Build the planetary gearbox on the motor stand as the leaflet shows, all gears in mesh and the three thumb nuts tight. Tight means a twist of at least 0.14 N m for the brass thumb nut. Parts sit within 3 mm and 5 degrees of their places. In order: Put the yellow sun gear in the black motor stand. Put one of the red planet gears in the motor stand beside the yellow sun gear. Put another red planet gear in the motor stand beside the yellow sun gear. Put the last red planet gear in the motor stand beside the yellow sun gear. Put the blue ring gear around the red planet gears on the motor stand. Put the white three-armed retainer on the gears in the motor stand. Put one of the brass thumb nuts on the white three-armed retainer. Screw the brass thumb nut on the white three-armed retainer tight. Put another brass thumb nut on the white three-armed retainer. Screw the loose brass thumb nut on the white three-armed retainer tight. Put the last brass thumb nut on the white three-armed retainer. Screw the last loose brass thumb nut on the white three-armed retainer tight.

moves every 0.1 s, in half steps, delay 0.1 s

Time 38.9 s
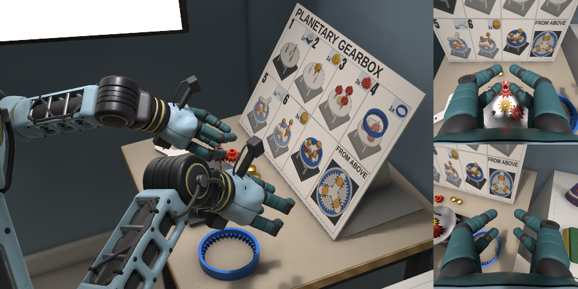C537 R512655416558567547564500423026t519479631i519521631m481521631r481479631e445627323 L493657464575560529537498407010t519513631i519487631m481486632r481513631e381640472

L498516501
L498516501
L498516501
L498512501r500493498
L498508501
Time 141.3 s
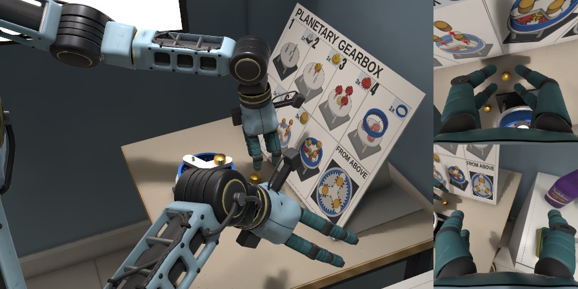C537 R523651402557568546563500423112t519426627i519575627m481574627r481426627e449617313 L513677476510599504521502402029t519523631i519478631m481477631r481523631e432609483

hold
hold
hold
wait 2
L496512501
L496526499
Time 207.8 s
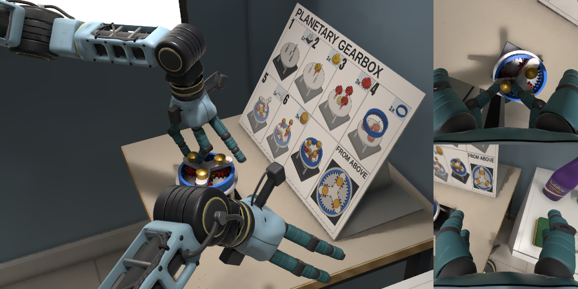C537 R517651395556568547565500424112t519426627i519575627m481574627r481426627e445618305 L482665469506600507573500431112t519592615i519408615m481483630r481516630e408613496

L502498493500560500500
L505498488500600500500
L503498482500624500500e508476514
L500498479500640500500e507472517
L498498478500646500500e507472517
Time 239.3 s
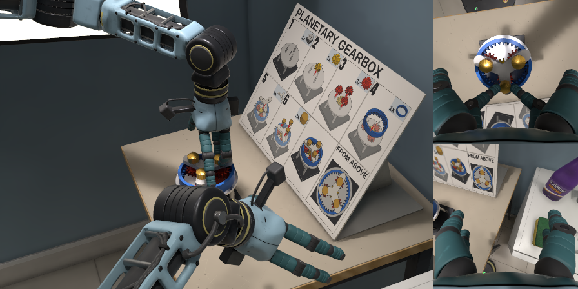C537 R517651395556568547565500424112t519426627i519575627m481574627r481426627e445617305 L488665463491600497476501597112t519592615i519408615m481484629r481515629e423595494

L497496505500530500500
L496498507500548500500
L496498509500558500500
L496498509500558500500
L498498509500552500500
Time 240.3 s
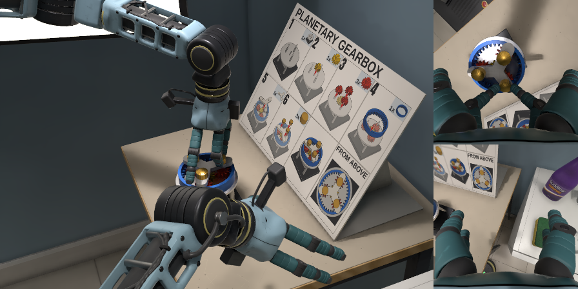C537 R518651395556568547565500424112t519426627i519575627m481574627r481426627e445617305 L488665464491600501521501598112t519592615i519408615m481483629r481515629e423594494

hold
L494498502500500500500
Lm500492500r500508500
Lm500493499r500506499
Lr500506498
Lm500492499r500508499
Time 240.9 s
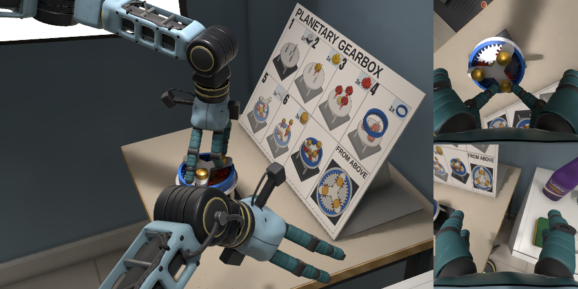C537 R517651395556568547565500424112t519426627i519575627m481574627r481426627e445617305 L488665465491600502521500598112t519592615i519408615m481480629r481519629e423594494

Lm500496501r500506501
Lm500498502r500503503
hold
L496498501m500501502r500500502
hold
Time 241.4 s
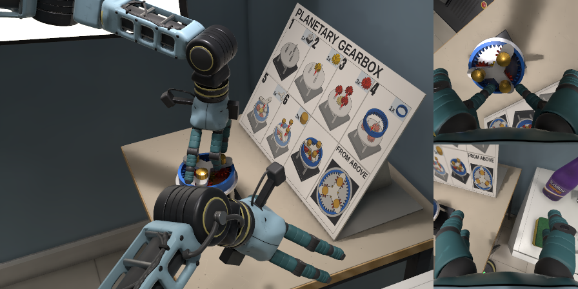C537 R517651395556568547565500424112t519426627i519575627m481574627r481426627e445617305 L488665465491600501521500598112t519592615i519408615m481474630r481525630e423594494

hold
hold
L498490499
L498480499
L496458493
L494442485
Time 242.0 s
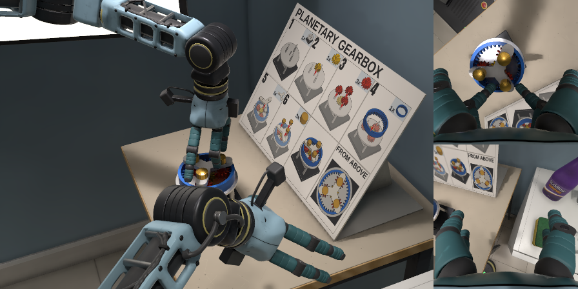C537 R517651395556568547565500424112t519426627i519575627m481574627r481426627e445617305 L488663464491600502521500598112t519592615i519408615m481475631r481526631e423593495

L491426469
L489418455e514464498
L489418441
L487422431
L487426427
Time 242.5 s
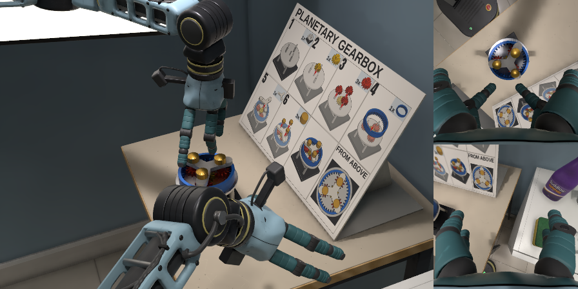C537 R517651395556568547565500424112t519426627i519575627m481574627r481426627e445617305 L486649457492600502521500598112t519592615i519408615m481475631r481526631e424588496

L487428431
L488442445
L491456463
hold
L496488493
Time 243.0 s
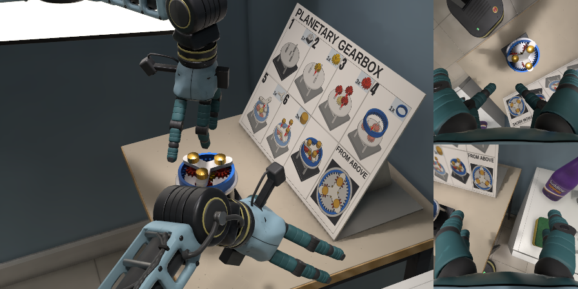C537 R517651395556568547565500424112t519426627i519575627m481574627r481426627e445617305 L485637445491600502521500598112t519592615i519408615m481475631r481526631e428583492

hold
hold
hold
hold
hold
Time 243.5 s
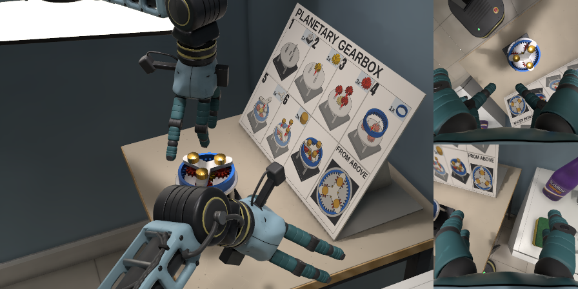C537 R517651395556568547565500424112t519426627i519575627m481574627r481426627e445617305 L484636445491600501521500598112t519592615i519408615m481475631r481526631e428583491

hold
hold
hold
hold
hold
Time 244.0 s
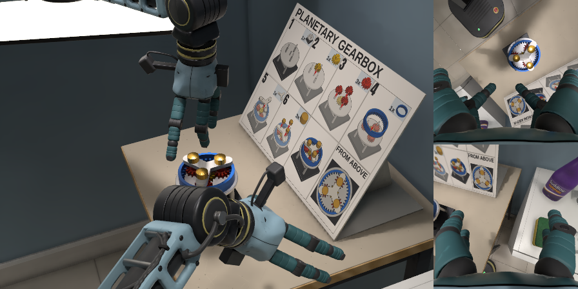C537 R517651395556568547565500424112t519426627i519575627m481574627r481426627e445617305 L485636445491600501521500598112t519592615i519408615m481475631r481526631e428583491

done
